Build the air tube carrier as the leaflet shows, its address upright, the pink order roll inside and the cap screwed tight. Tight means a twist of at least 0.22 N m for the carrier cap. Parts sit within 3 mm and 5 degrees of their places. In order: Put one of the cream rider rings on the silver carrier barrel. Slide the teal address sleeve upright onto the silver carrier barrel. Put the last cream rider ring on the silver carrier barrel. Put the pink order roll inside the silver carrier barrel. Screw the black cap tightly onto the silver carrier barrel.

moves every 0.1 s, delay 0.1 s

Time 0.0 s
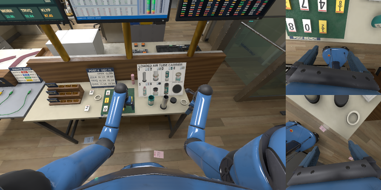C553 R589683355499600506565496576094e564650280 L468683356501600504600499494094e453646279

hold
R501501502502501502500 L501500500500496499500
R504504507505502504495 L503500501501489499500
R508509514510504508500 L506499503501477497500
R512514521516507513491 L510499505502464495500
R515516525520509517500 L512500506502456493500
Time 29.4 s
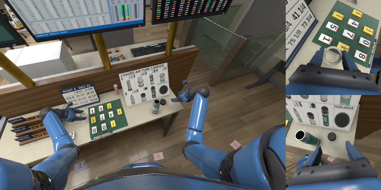C553 R562672375462581544575499566077e561651277 L388696349549580536560500420058e413644271

L555482508501501499500
L555482508
L555482507500501499500
L555482507
L555482508500501499500
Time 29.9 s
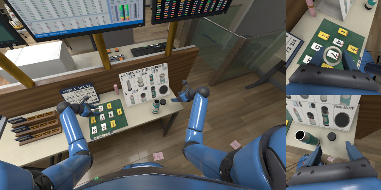C553 R562672375462581544575499566077e561651277 L418686353549580536559500419058e429651265

L555482508
L554482507501502500500
L554483507
L554482507
L554482507
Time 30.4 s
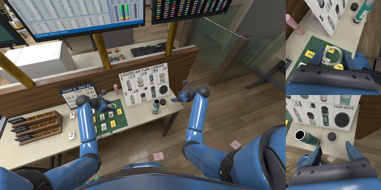C553 R562672375462581544575499566077e561651277 L448676357550579535557501418058e438652263

L554482508500501499500
L554482508
L554482508
L554484507500501500500
L555486507
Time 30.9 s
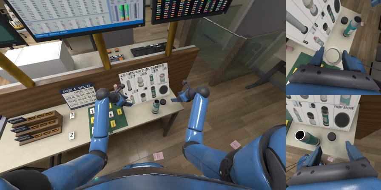C553 R562672375462581544575499566077e561651277 L478667362550579535556500417058e445651267

L556490507
L556493508501501499500
L556499508
L555505507500501500500
L552510507500501500500
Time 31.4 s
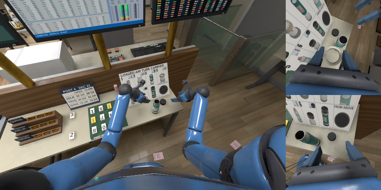C553 R562672375462581544575499566077e561651277 L509664366551579534555500416058e455648275

L547512506
L534510505
L520506503
L508503501
L502501500500501500500
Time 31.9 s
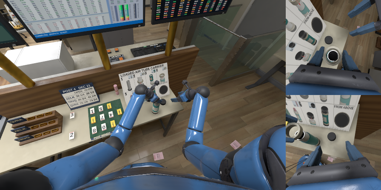C553 R562672375461581544575499566077e561651277 L528668369551579533554500416058e464644280

L499500500
hold
hold
hold
hold
L500505499
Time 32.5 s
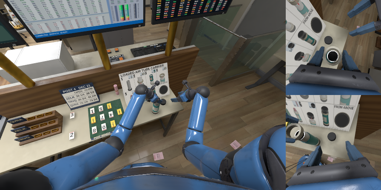C553 R562672375461581544575499566077e561651277 L528669369551579533554500416058e465644280

L500510498500499499500
L500513498
L500514499500500500500
L500514500
L500514500
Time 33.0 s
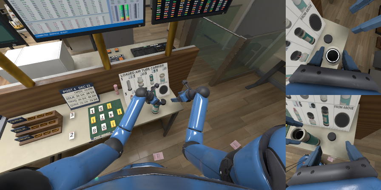C553 R562672375461581544575499566077e561651277 L528675368552579533554500416058e464645278

L500513500
L499511500500500500518
L499507499
hold
hold
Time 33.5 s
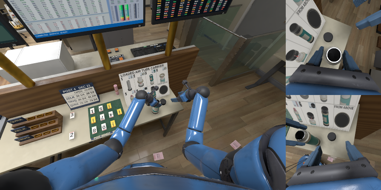C553 R562672375461581544575499566077e561651277 L528681368552579533554500416069e463645277

hold
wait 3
R497504502498500498500 L497494498
R493510505494500495500 L491487495
R487519511490500491500 L481478494500499500500
R481527515486501488500 L471472496500497500500
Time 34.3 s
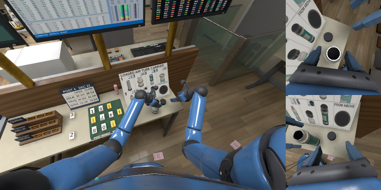C553 R560674376464584541575500566077e561650279 L526678367551579533554500416076e462646276

R477531517483501486500 L459475506499494500500
R477532518482501484500 L449481516499492501500
R478531519483501484500 L445484521499491501500
R480527517484501486500 L445484523499490501500
R486519511488500490500 L445484523500490501500
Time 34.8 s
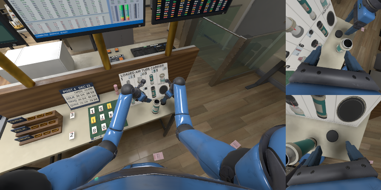C553 R549691385489599513576500565077e554641298 L503666371547580538564500423076e456647277

R492511505493500494500 L446485522500490500500
R496505501 L446484521501489500500
R499501500500500499500 L446484521501489500500
L446485522501490500500
R500499500 L445486523501490500503
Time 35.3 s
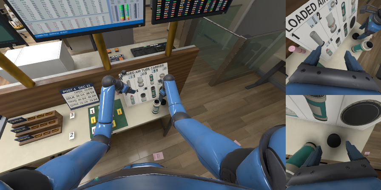C553 R545697388500600500576500565077e549634308 L473657384539579547577500437076e447644284

L445490525501489500500
L446496526501488500493
L450507527501487499500
L457520528501486499482
L473535526501488500500
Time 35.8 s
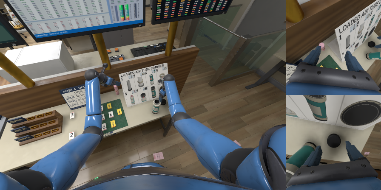C553 R545697388500600500576500565077e549634308 L444654397529578555589500454079e438639292

L488543521501490500489
L497536514501493500500
L500523508501495501500
L501511503
L501503500
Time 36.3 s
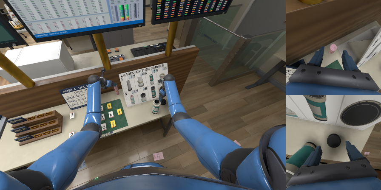C553 R545697388500600500576500565077e549634308 L436672408519577560595500470058e436637294

hold
hold
L500500500
hold
hold
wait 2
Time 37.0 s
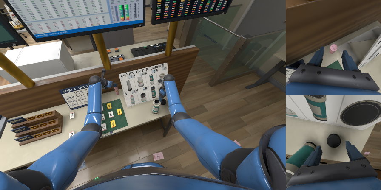C553 R545697388500600500576500565077e549634308 L436673408519577561595500470058e437637294

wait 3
R501505500 L502503503
R501510500 L503507506
R501517501 L505512509
R501523501 L506516512501500500500
R500523501 L506516513
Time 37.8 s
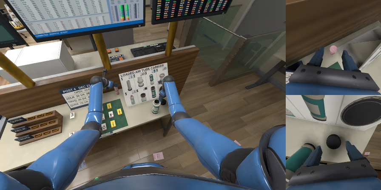C553 R545701389500600500576500565077e549633309 L437676411519577560595500470058e437636296

R500520500 L504514512
R500515500500500500500 L503511508
R500511499 L502507505
R500505499 L501503503
R500501499
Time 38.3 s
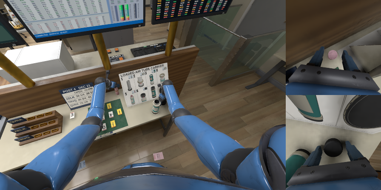C553 R545712389500600500576500565077e549630312 L439683416519577561595500470058e438631301

hold
R500500500500500500467 L500500499500500500466
hold
hold
hold
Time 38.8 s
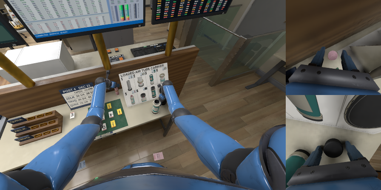C553 R545712389500600500576500565069e549630312 L439683416519577561595500470046e438631301

hold
hold
hold
L500500500500500500495
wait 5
R500492500 L500493500
R500483501 L501483499
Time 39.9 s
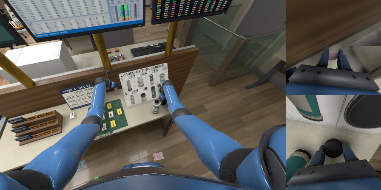C553 R545712389500600500576500565054e549630312 L439684417519577561595500470029e438631302

R499471501503501502500 L502470494500501500500
R499460501506502504500 L504461487500503500500
R498453502511505508500 L507458478500506500500
R498450503516507511500 L509460470499508500500
R498449503519507513500 L512461465499509500500
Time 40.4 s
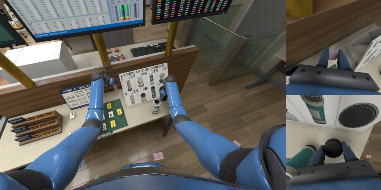C553 R544695390494599510578499562054e551637304 L441668411522577560594500466029e438635297

R497448504520507515500 L516460462500510500500
R498456504517506513500 L524463461500512500500
R498470503511504510500 L533467461499513500500
R499485502506502506500 L541475464499512500500
L548482468499512500500
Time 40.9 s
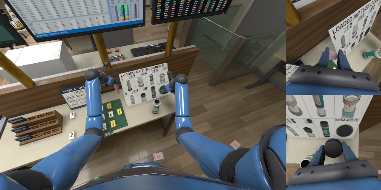C553 R543671392475588541585500552054e554645292 L452647391532577555586501448029e440641290

L553489472499512500500
L556492475499512499500
L557496477499512499500
L558498478500511500500
L558499479500511500500
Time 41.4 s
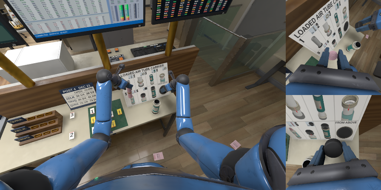C553 R543670392474586543586500552054e555645291 L480641376543578545573500431029e449643285

L557499479500511499500
L555498480500510499500
L552498481501509499500
R500499500 L541499485501508499500
L527499489500505499500
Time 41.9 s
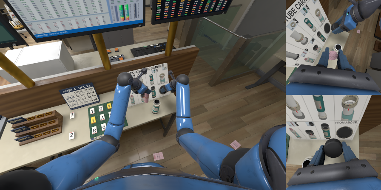C553 R543670392474586543586500552054e554645291 L511641365551577537558500419029e460643283

L514499494500503499500
hold
hold
hold
hold
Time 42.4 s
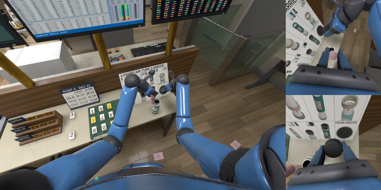C553 R543670392474586543585500552054e555645291 L519641362554577534554500416029e463643282

hold
hold
L505500503
L511501506
L516503509
L518504511
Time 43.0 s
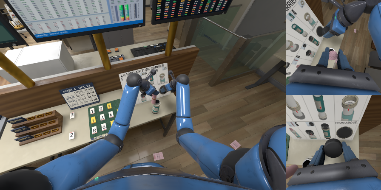C553 R543670392474586543586500552054e555645291 L522641364554577534554500416029e464642283

L516506510
L511510507501499499500
L506512503
L501515500
L499522499
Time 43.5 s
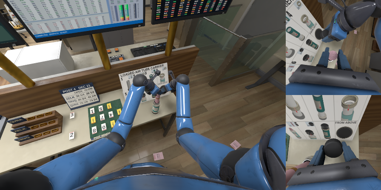C553 R543670392474586543585500552054e554645291 L528647368554576535554500416029e466641284

L499530499
L500534500
L500534500
L500532499
L500530499
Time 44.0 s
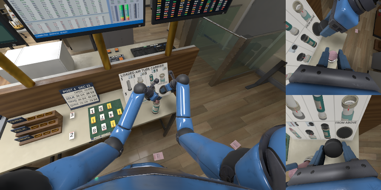C553 R543670392474586543586500552054e555645291 L528664368554576535554500416029e464644279

L500522499
L500514499
L500506500
L500501500
hold
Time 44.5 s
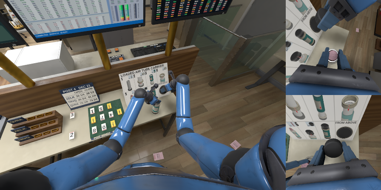C553 R543670392474586543586500552054e555645291 L528673368554576535554500416029e463646277

hold
L499499500
hold
hold
L500500500500500500515
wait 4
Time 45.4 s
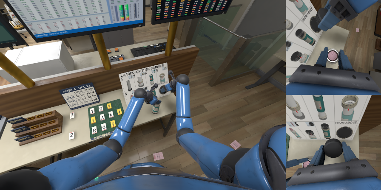C553 R543670392474586543586500552054e555645291 L528673368554576535554500416043e463646277

hold
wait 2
L497495498
L492490496
L480490498503497497500
L469495503505493494507
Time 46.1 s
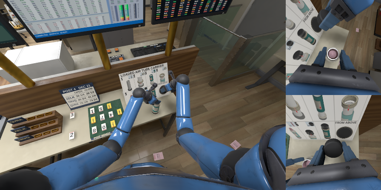C553 R543670392474586543585500552054e554645291 L525670367555576536555500416044e462646276

L461509509508490490500
L459522513511487487520
L459530511513486487500
L460532507514486488520
L462531504513487488500
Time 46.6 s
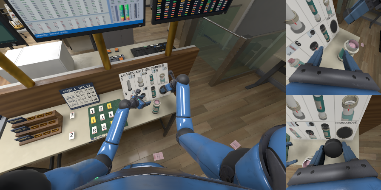C553 R543670392474586543585500552054e555645291 L505679372558555560572501430071e452653262

L465528503512489489505
L473522502509492492500
L484514501506495495500
L493506501503497498500
L498502500
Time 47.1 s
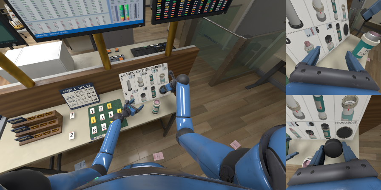C553 R543670392474586543586500552054e555645291 L490691373554535576581500442082e447655251

hold
hold
B499500498
B495504489
B487512473
B480520456
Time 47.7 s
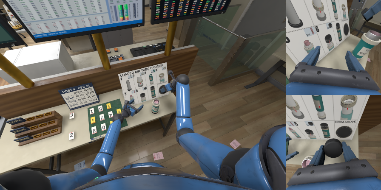C553 R543670392474587543586500552054e554645291 L490691373554535577582501443082e447655250

B475524445
B474525442
B476523447
B481519457
B489511474
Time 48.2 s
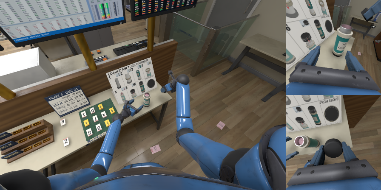C552 R543669393474586543585500552054e555645293 L490690374554534577582501443082e447655253

hold
hold
hold
hold
hold
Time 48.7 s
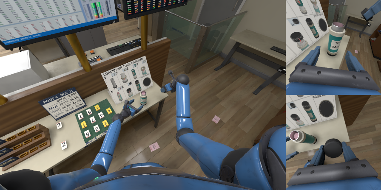C553 R543670392474587543586501552054e554645290 L490691373554535577582500443082e447655250

hold
hold
hold
hold
hold
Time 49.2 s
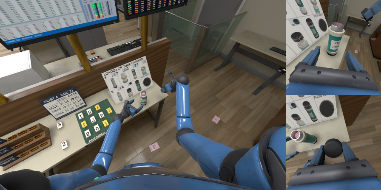C553 R543670392474586543586500552054e555645292 L490691374554535577582501443082e447655251

R499499499501494497500 L501500501
R496499497503487493500 L502500502
R492499497505476487500 L503501503
R489500497507465482500 L503502503
R489501496508459479500 L503502504
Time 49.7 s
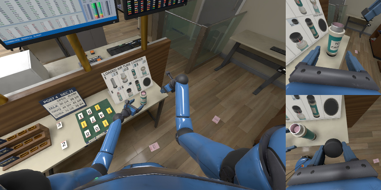C553 R541670392475587541572489568054e554645292 L491691375554535577582501443082e447655252

R489501496508457479500 L502501504
R488500496507455479500 L502501503
R488499495507455479500 L502501503500500499500
R487500495507454481500
R488500495506454481500 L500500500
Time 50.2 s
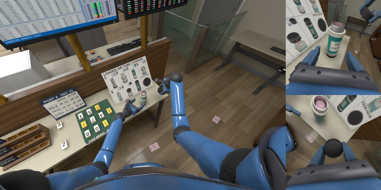C553 R535670389479591535491463592054e550644294 L492692376554534577582500442082e448654254

R488500496506454482500
R488500496506453482500
R488500495505453483500
R488500495505453484500
R488500496505452484500
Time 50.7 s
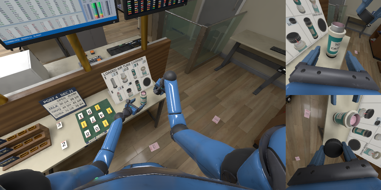C553 R528670387483594528414472543054e547643296 L493693377554534577582500443082e448654255

R488500496504452485500
R488500495503452486500
R488500495503452486500
R488500495503452487500
R488500496502451488500
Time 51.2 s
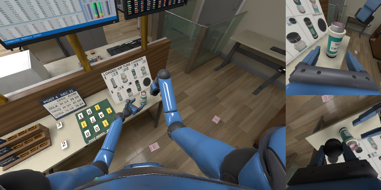C553 R522671384487597521411498455054e543641298 L493693377554534577582500443082e448654255

R488499496502451489500
R488500495502451489500
R488500495501451490500
R488499496500451491500
R488499496500450492500
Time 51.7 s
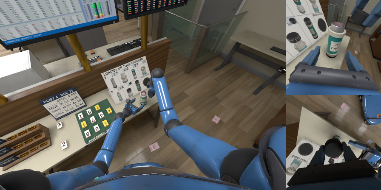C553 R515671382491599514484512402054e539638300 L493693377554534577582500443082e448654255

R488500495500450492500
R488500495500450493500
R488499496499450494500
R488500495498450495500
R488500495498451495500
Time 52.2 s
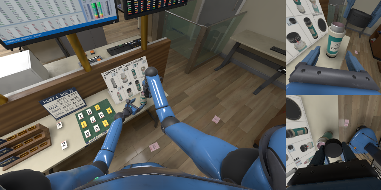C553 R508671380496600506572508431054e535636303 L493693377554534577582500443082e448654255

R489500496498452496500
R490499496498456497500
R492499497498467498500
R495500498499479499500
R498500499499490500500
